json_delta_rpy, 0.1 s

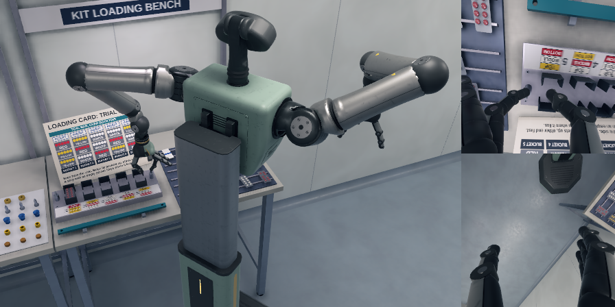R 411 -314 399, 0 0 -100, 0 100 0, 126, tips 0 -75 145, 23 74 147, 0 74 147, -23 74 147. L 81 485 104, 1 0 -100, -84 54 -1, 26, tips 0 23 145, 23 -103 129, 0 -21 146, -23 -101 130. Base. Camera -956 -644 1312, 67 44 -60, 56 -83 1

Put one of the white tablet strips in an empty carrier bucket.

{"left": {"position": {"x": 17.3, "y": -13.6, "z": -1.4}, "rotation": {"roll": 0.2, "pitch": 0.1, "yaw": 0.5}}}
